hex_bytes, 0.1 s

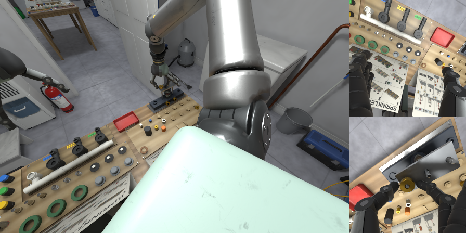R -79 483 608, 0 100 0, 99 0 16, 32, tips 0 -26 145, 23 103 129, 0 24 147, -23 103 129. L -387 258 250, 0 100 0, 54 0 84, 126, tips 0 76 145, 23 -74 147, 0 -74 147, -23 -74 147. Camera 621, 0 79 62, 100 0 0

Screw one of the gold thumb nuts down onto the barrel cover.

800800800800800800C8180081F7FF8008008008007D1805800800800800800800800800800000800800800800800800800800800800800800
